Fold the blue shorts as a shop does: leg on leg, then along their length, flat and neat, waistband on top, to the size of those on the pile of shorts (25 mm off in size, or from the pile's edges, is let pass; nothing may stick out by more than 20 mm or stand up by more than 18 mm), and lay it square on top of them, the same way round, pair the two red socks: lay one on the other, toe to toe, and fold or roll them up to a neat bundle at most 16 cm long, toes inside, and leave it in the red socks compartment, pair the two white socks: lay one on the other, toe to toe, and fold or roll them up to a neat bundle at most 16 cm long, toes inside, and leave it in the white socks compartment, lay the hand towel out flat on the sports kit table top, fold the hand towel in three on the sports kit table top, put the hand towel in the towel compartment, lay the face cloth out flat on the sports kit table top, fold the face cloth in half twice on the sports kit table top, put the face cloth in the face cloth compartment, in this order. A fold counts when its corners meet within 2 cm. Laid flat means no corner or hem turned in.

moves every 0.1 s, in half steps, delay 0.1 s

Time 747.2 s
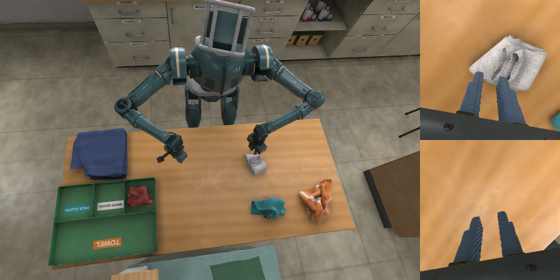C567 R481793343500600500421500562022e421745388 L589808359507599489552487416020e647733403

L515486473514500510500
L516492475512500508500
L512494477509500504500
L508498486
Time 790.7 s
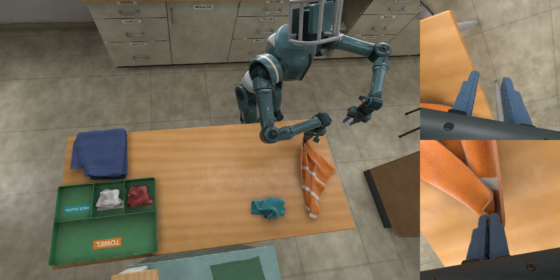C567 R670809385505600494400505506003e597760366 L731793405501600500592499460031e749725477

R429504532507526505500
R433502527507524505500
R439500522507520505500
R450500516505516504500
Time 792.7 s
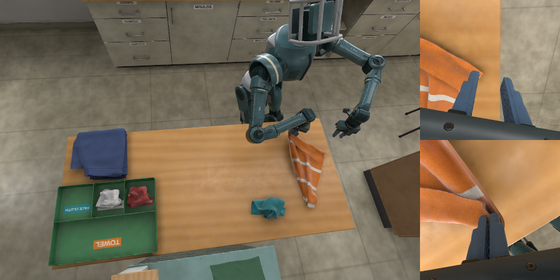C567 R649809394499600501405499531003e579761366 L711797382502599490599497488031e738729458

L450534433487478502500
L450542433487478502500
L451548435487478502500
L461542450487484502500
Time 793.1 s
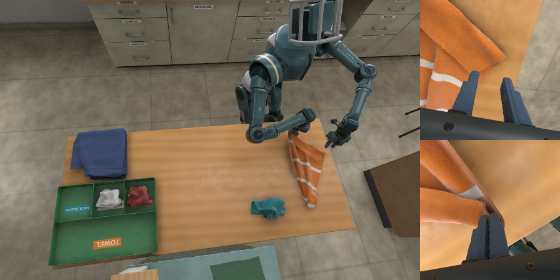C567 R649809394499600500405499531003e579761366 L700805368503598482600498505031e727734447

L476532468491490501500
L491518484496494501500
L498506495
hold
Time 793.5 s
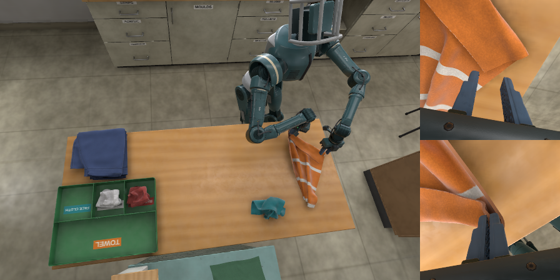C567 R649809394499600501405499531003e579761366 L696811362504597477599499513031e720739442

hold
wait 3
L502500501
hold
hold
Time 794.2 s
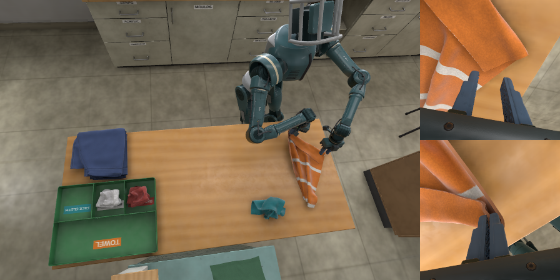C567 R649809394499600501405499531003e579761366 L696811362504597477599499512031e720739443

hold
L498512495500500500496
L497526490
L493538489
L494544487498500499506
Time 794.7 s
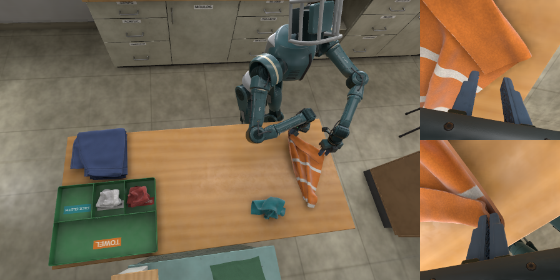C567 R649809394499600501405499531003e579761366 L695814361504597477599499512031e719741442

L496548488
L500546489
L498538493
L499526496
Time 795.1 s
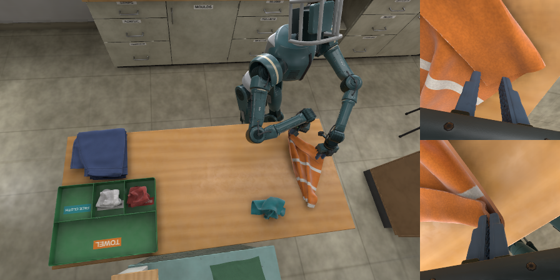C567 R649809394499600501405499531003e579761366 L695824358504597477599499512027e714747440

L501514498
hold
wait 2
L500500500
L500502500
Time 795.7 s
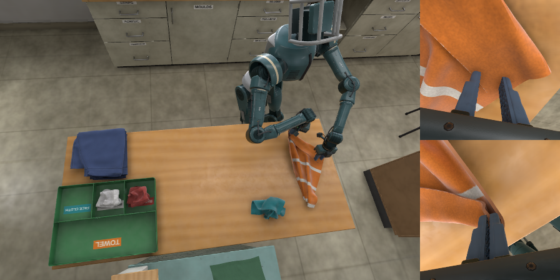C567 R649809394499600501405499531003e579761366 L695827358504597476599499512027e712750440

L501504498
L501506498
L501506498
L500506500
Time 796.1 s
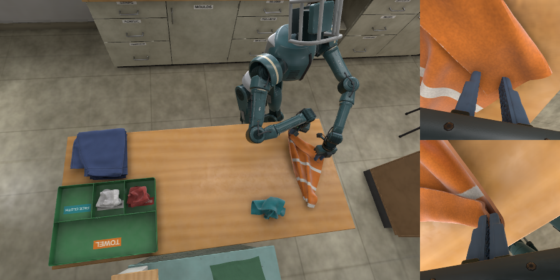C567 R649809394499600501405499531003e579761366 L695828358504597476599499512027e712750439

hold
L500504500
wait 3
L501506498
hold
hold
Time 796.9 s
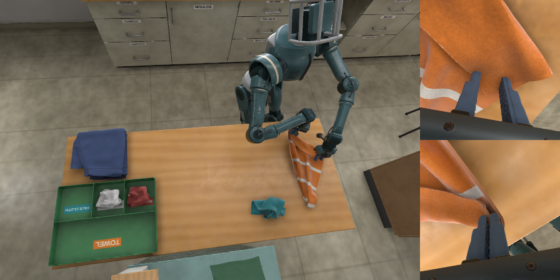C567 R649809394499600501405499531003e579761366 L695828358504597476599499512027e711751439

L500504500
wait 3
L500506500499502502490
L500506500499502502490
L500506500500500500490
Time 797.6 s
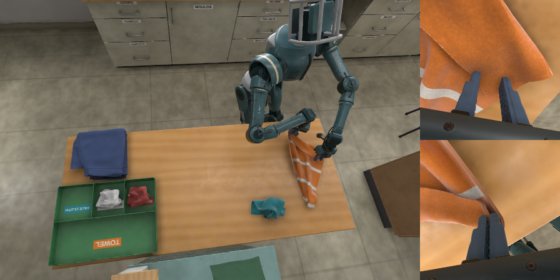C567 R649809394499600501405499531003e579761366 L695828358503597476599500512023e711751439

L500506500500500500491
L500506500500500500492
L499506502500500500495
hold
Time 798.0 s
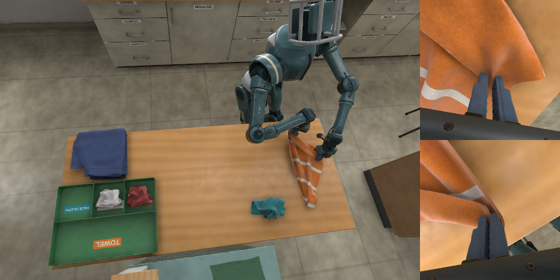C567 R649809394499600501405499531003e579761366 L695828357503597476599500512005e712751439

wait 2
L500508500
hold
L499506502
hold
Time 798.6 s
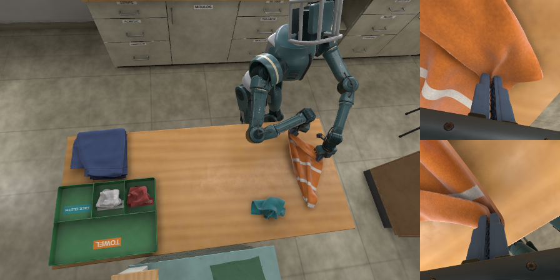C567 R649809394499600500405499531003e579761366 L695828357503597476599500512004e711751439

hold
hold
L501494503
L500486506
L499478508
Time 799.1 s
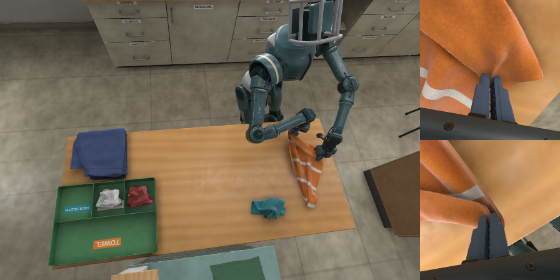C567 R649809394499600501405499531003e579761366 L695828357503597476599499512004e712750440

L500472506
L501472504
L501476504
L499484504
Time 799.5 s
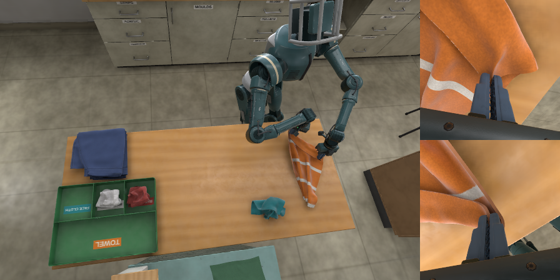C567 R649809394499600501405499531003e579761366 L695822359503597476599499512004e715747441

hold
hold
hold
hold
R496490499496494499500 L502484505500496500500
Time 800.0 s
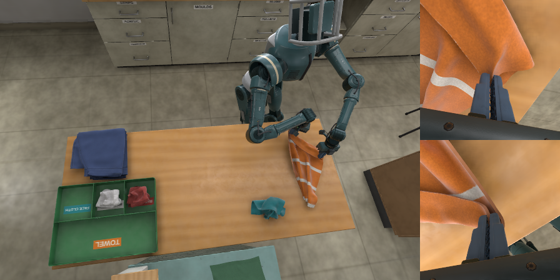C567 R649809394499600501405499531003e579761366 L695820359503597476599500512004e716745441

R492478497492486497500 L505466510500492500500
R488468493491478497500 L512444515498488499500
R486464493491472497500 L512434519498486499500
R486460491489470496500 L515430524498484499500
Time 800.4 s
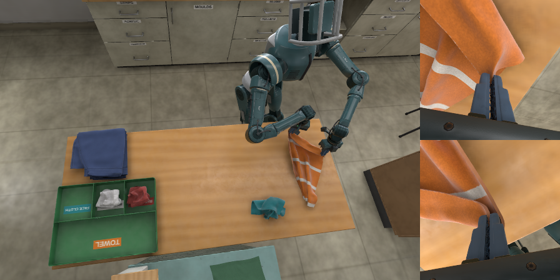C567 R647804393502600495402503519003e578759365 L696812362505597475598499518004e720741442

R488456491489470496500 L513434528500484500500
R493454489489472496500 L515436529498482499500
R498454487490472498500 L515438529496480501500
R504452482490474498500 L518438532495476502500
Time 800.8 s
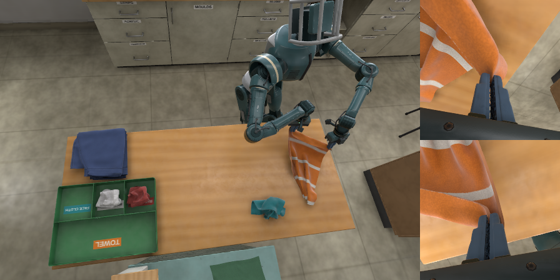C567 R645795391507599488400507498003e575754364 L699797368509596474595499530004e727731447

R509450480490474498500 L520440537495474502500
R513448475490474498500 L524440541493472502500
R517446472489474500500e507460492 L524440541493470502500
R521446471487476500500e510448491 L523440542493470502500
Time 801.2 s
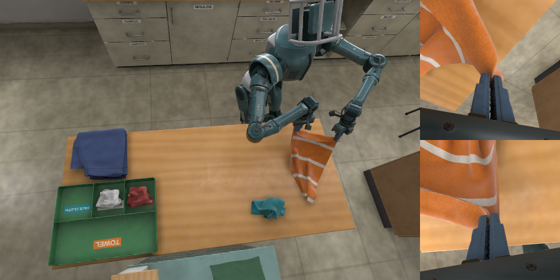C567 R647784386511598482403507478003e575748363 L704785376513595471588503548004e734723455

R525444473488476498500e509452493 L520438544493472502500
R525442471490474498500 L518436545493472502500
R524440470490474498500 L516432544493470502500
R523442472490474498500e505456498 L517438542493472502500e512460538
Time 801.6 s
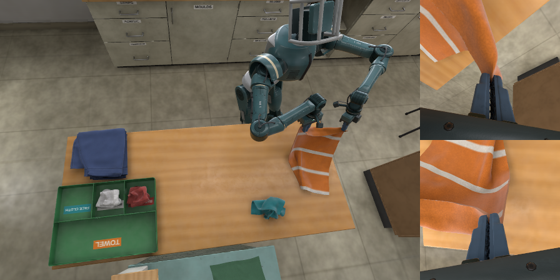C567 R652772380515596477408505460003e577738361 L708771385518593469576507565004e739715464

R525442473488474498500e506452500 L518440538493472502500
R523440477488476498500e510460502 L517440534493472502500
R523438483490476498500e515470501 L517438530493472502500
R519436488489480500500e512460502 L516438527493476502500
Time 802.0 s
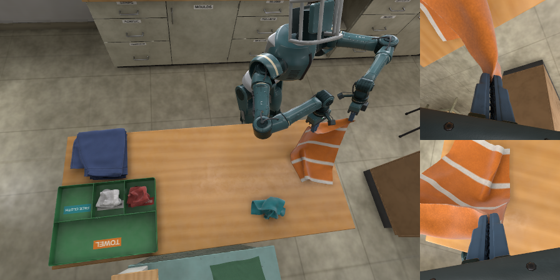C567 R656760375521594472417502444002e578730361 L711758393523592467561512578004e741707471

R518432492487484500500e513448505 L513434524491480501500
R519434494485486499500e514446507 L513432522489484502500
R521434495485486499500e514446509 L511428521489486502500
R521432495487486500500e510444512 L512428519489486502500
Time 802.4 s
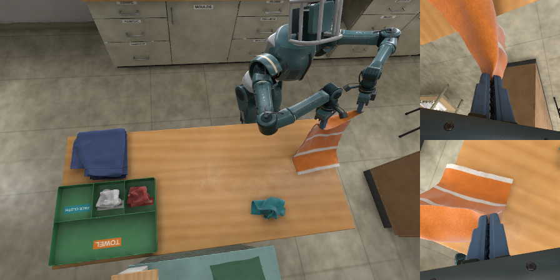C567 R660748373524591467424497435002e581720362 L714746398526590465550518584004e742702478

R518430498487486500500 L510430519489486500500
R516428497487486500500e510456512 L511430517489484502500
R516428497487486500500e505448517 L509430516489484502500
R518422496485486499500e508446520 L509426516489484502500
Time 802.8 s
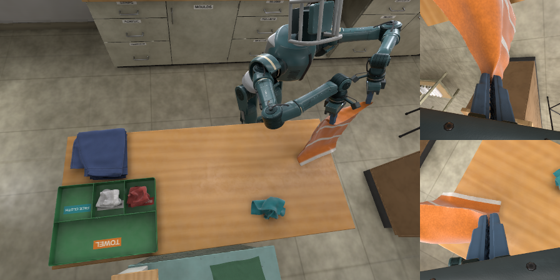C567 R664731372528588461432490428002e584710364 L716729402529587460540527588004e742697484

R520422499485486499500e515454518 L509426516489486500500
R519428501488488498500e509454522 L509432512491486501500
R517438500490490498500e504456523 L506440506491488501500
R513450500492490499500e506468517 L502452505493490502500
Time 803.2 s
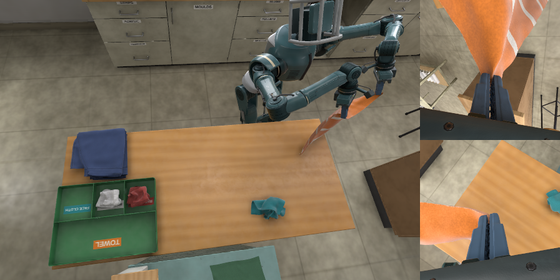C567 R668715372533584456438484423002e586699369 L718714405533584457530534589004e740691488

R510462502494492500500 L501462504493492502500
R506480500 L501480503
hold
L500500500
